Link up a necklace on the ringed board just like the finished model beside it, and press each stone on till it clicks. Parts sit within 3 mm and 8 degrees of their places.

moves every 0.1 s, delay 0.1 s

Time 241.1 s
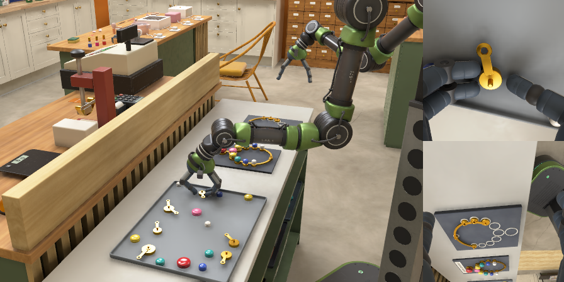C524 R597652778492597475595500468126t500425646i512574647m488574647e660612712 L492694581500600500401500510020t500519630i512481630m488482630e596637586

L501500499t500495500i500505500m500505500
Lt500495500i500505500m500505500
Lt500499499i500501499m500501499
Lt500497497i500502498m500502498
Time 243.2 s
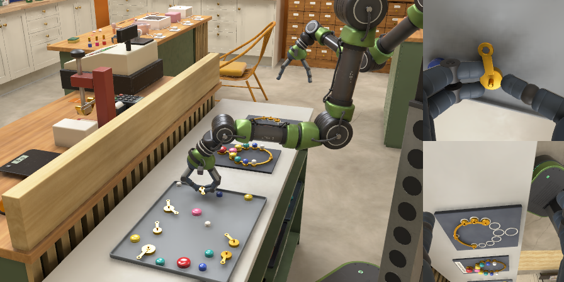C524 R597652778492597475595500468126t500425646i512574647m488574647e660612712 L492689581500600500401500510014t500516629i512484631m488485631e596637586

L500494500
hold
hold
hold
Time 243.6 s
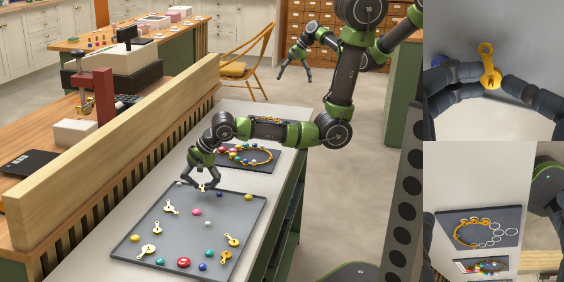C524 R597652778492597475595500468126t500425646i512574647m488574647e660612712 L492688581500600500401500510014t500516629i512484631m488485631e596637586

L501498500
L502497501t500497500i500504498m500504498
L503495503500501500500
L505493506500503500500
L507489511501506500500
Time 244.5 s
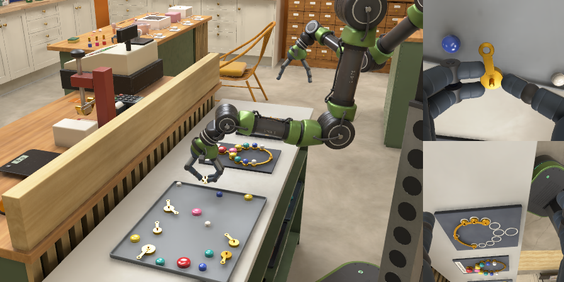C524 R597652778492597475595500468126t500425646i512574647m488574647e660612712 L496682589500600500403500523015t500516630i512484631m488485631e599638587

L517494532500516499500
L518498533500517499500
L519500534501517500500
L520500534501517500500
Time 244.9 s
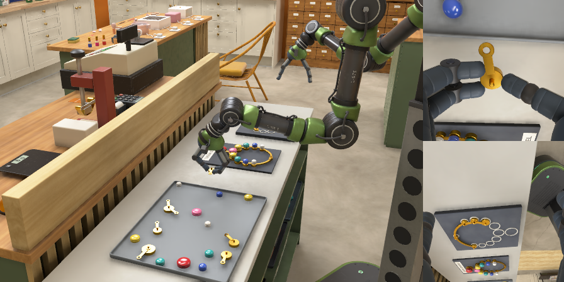C524 R597652778492597475595500468126t500425646i512574647m488574647e660612712 L503681602501600499410501544015t500516630i512484631m488485631e603638587

L520499534501517500500
L518498534500517500500
L517499534500517499500
L517500534500517499500
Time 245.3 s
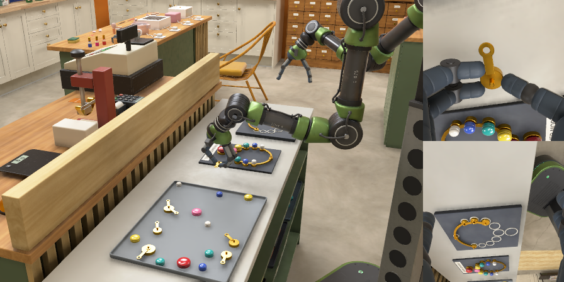C524 R597652778492597475595500468126t500425646i512574647m488574647e660612712 L508681613501600499420501560015t500516630i512484631m488485631e606638587

L518500533500517499500
L519500533501517500500
L519499532501517500500
L518499533501517500500
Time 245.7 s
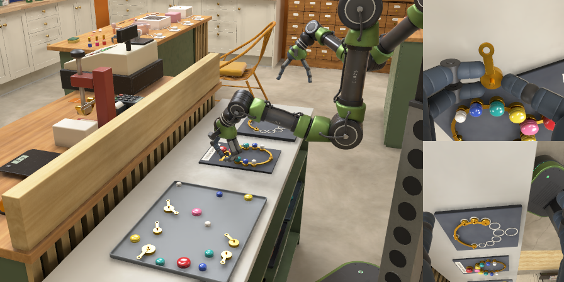C524 R597652779492597475595500468126t500425646i512574647m488574647e660612712 L514681625501600499434501575015t500516630i512484631m488485631e607638587

L518499534500517499500
L518499534500517499500
L518499533500517499500
L518499533501517500500
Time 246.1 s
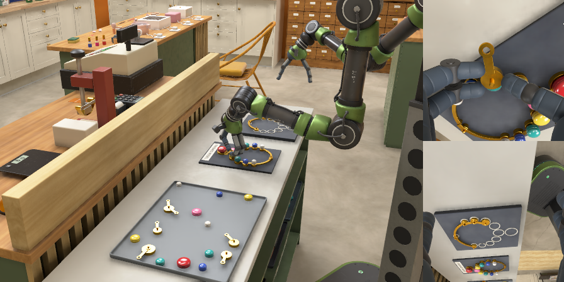C524 R597652779492597475595500468126t500425646i512574647m488574647e660612712 L520681637501600498450502587015t500516630i512484631m488485631e606638587

L518498533501517500500
L518498533500517500500
L518499534500517499500
L517500534500517499500
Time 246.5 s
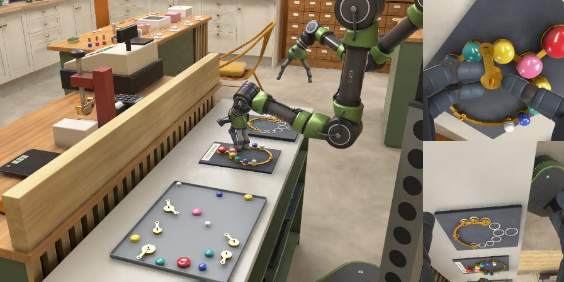C524 R597652778492597475595500468126t500425646i512574647m488574647e660612712 L526681648501600497469503595015t500516630i512484631m488485631e604638588

L517500535500517500500
L517499534500517500500
L518499534500517500500
L517498534501517499500
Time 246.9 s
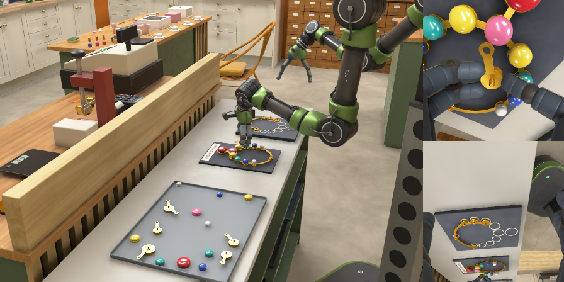C524 R597652779492597475595500468126t500425646i512574647m488574647e660612712 L532681661500600497489503599015t500516630i512484631m488485631e600638591

L517498534501517499500
L518498534500517500500
L518499534500517500500
L518499534500517500500
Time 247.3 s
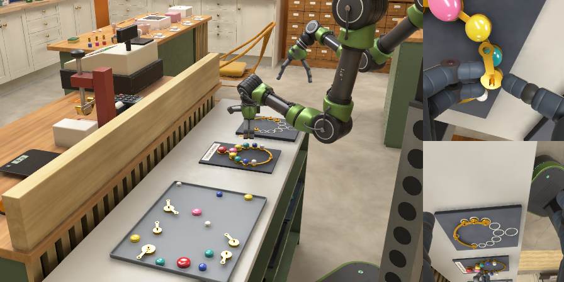C524 R597652779492597475595500468126t500425646i512574647m488574647e660612712 L538680673499600496510504599015t500516630i512484631m488485631e597637596

L518500533500517500500
L518500533500517500500
L518500533500517500500
L518499534500517499500
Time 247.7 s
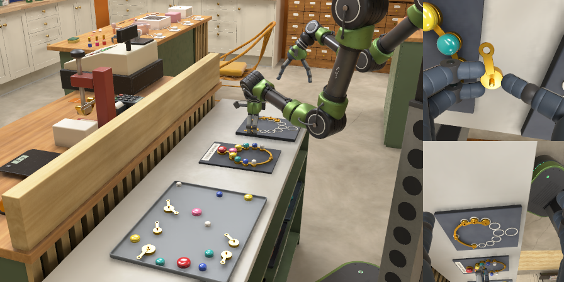C524 R597652779492597475595500468126t500425646i512574647m488574647e660612712 L544681685499600496530504595015t500516630i512484631m488485631e593636603

L519499534500517499500
L518499534501517500500
L518500533501517500500
L517501532500517500500
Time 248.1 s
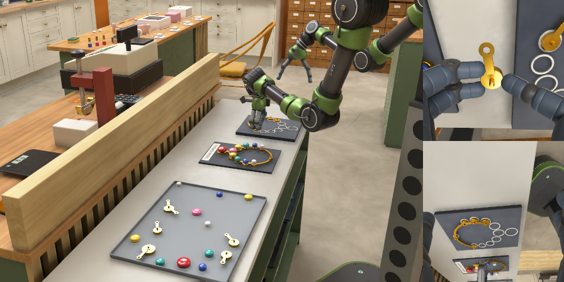C524 R597652779492597475595500468126t500425646i512574647m488574647e660612712 L550681697498600496549504587015t500516630i512484631m488485631e590633611

L516503530500516500500
L513507525500512500500
L511512519501508500500
L507514512
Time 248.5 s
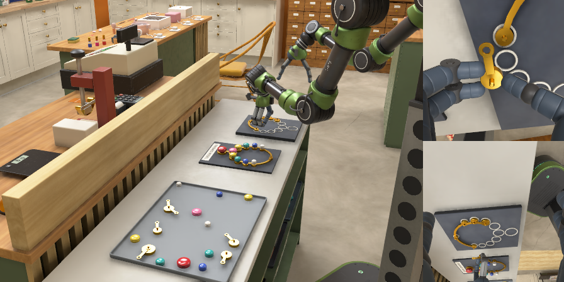C524 R597652779492597475595500468126t500425646i512574647m488574647e660612712 L555683706497600496562505578015t500516630i512484631m488485631e588630619

L504512507501502500500
L501508503
L501504501
L501502499
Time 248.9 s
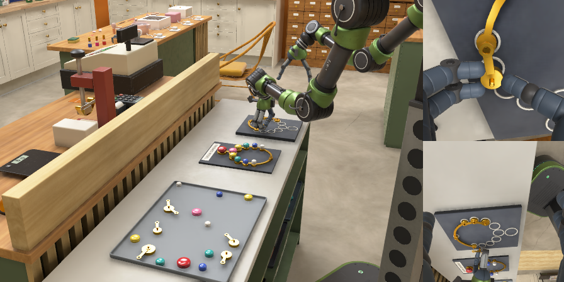C524 R597652779492597475595500468126t500425646i512574647m488574647e660612712 L556687709497600497564504577015t500516630i512484631m488485631e587630621

hold
Lt500496497m500503498
hold
hold
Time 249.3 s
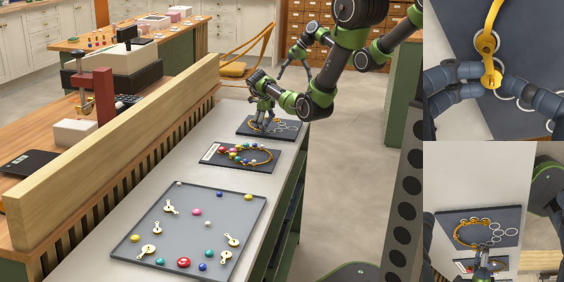C524 R597652779492597475595500468126t500425646i512574647m488574647e660612712 L556687709497600497564504577014t500516629i512484631m488485631e588630620

hold
hold
L499499498
hold
hold
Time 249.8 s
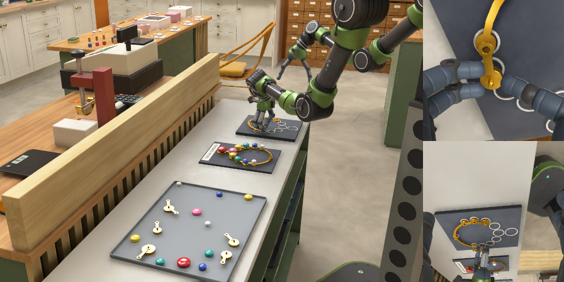C524 R597652779492597475595500468126t500425646i512574647m488574647e660612712 L556687708497600497564504577014t500516629i512484631m488485631e587630620

hold
hold
L501500499499499500500
L501500499498497500500t500497500
L501501499
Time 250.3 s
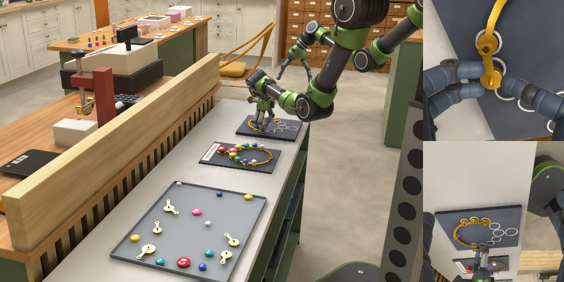C524 R597652779492597475595500468126t500425646i512574647m488574647e660612712 L556687708497600496563505578014t500516629i512484631m488485631e587630621

L501501499
L501502499
L500502498
L500503498
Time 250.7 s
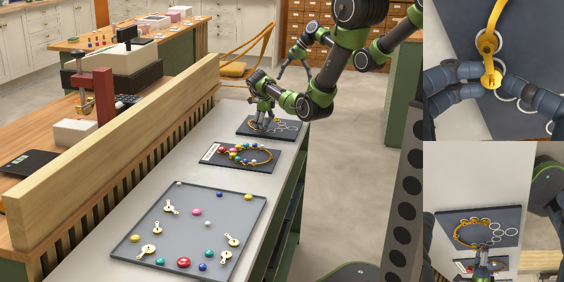C524 R597652779492597475595500468126t500425646i512574647m488574647e660612712 L556688708497600495562506579014t500516630i512484631m488485631e588630621

L500504498
L500504499
L500503499
L501502499
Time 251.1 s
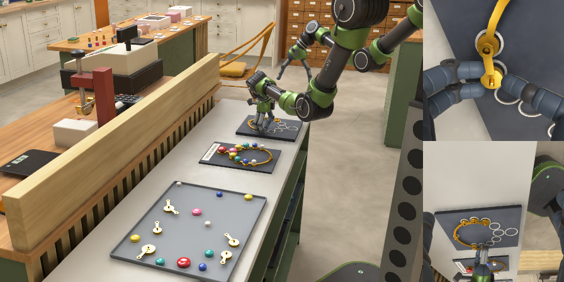C524 R597652779492597475595500468126t500425646i512574647m488574647e660612712 L556689708497600495561506579014t500516630i512484631m488485630e587630621

L501502499
Lt500497498i500503498m500502499
hold
hold
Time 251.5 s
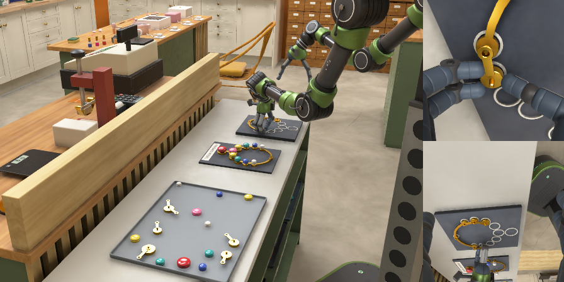C524 R597652779492597475595500468126t500425646i512574647m488574647e660612712 L556690708497600495562506579014t500516630i512484631m488485630e588630621

Li500504498
hold
L500499499500500499500
L500498499499500498500
L500497499498500497500
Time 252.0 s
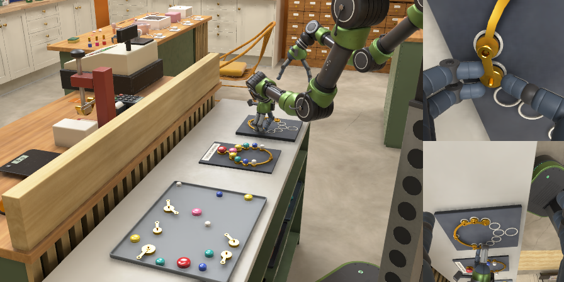C524 R597652779492597475595500468126t500425646i512574647m488574647e660612712 L556690708498600495562505579014t500516629i512483631m488485630e587630621

L501497499497500496500
L500497500495500494500
L500497500494500493500
L500497500494500493500
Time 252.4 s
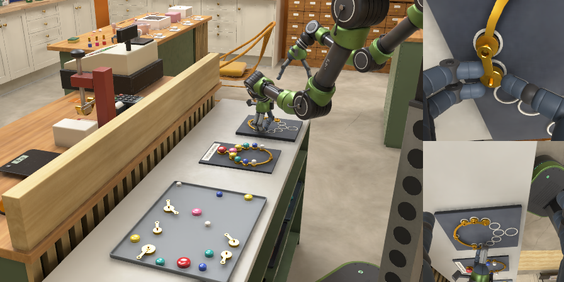C524 R597652779492597475595500468126t500425646i512574647m488574647e660612712 L556689708503599490562505578014t500516629i512483631m488485630e585627625

L500497499495499494500
L500497499497500495500
L499498499498500497500
hold
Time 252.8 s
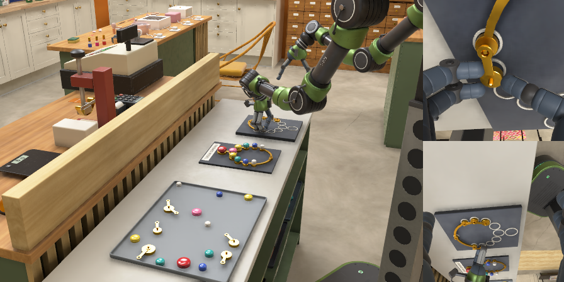C524 R597652779492597475595500468126t500425646i512574647m488574647e660612712 L556689708510598485562505578014t500516629i512483631m488485630e582625628

hold
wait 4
L500500499
L500501498
hold
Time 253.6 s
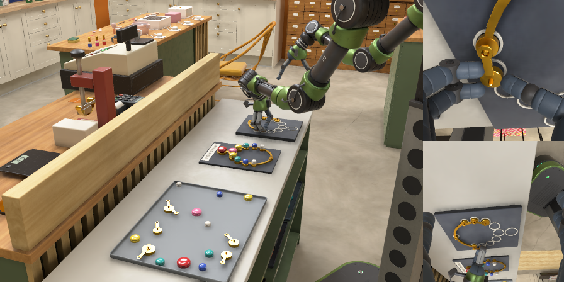C524 R597652779492597475595500468126t500425646i512574647m488574647e660612712 L556689708511598484562506578014t500516629i512483631m488485630e582625628

L501501499
L501501499
L501501499
L501501499
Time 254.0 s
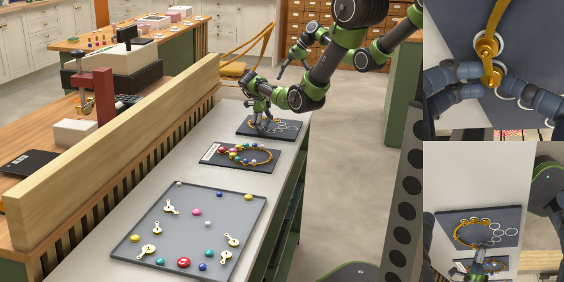C524 R597652779492597475595500468126t500425646i512574647m488574647e660612712 L556689708511598484562506578014t500516629i512483631m488485630e582625628

L501501499
hold
hold
hold
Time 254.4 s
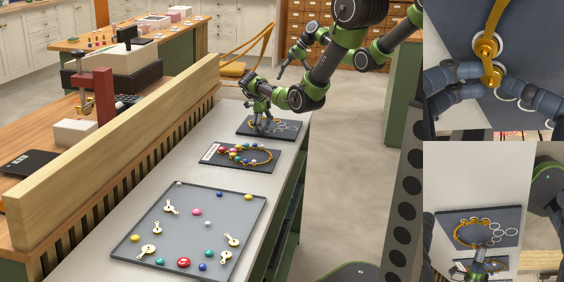C524 R597652779492597475595500468126t500425646i512574647m488574647e660612712 L556690708511598484562506578014t500516629i512483631m488485630e582625628

hold
L500500499
hold
L500501499
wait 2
L500499499
hold
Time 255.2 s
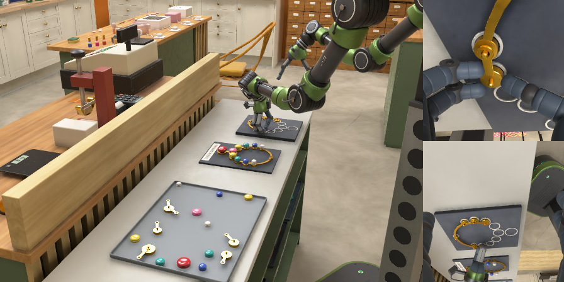C524 R597652779492597475595500468126t500425646i512574647m488574647e660612712 L556690708511598484562506578014t500516629i512484630m488485630e582625628

hold
hold
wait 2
Lt500498499i500503499m500501500
Lt500499500i500501500m500501500
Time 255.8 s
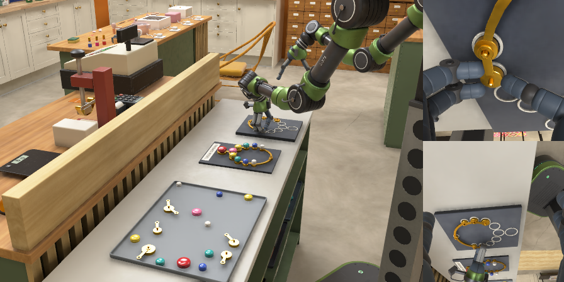C524 R597652779492597475595500468126t500425646i512574647m488574647e660612712 L556690708511598484562506578014t500516629i512483631m488485630e582625628

Lt500501500i500499500m500499500
Lt500503500i500497500m500497500
hold
Li500498500
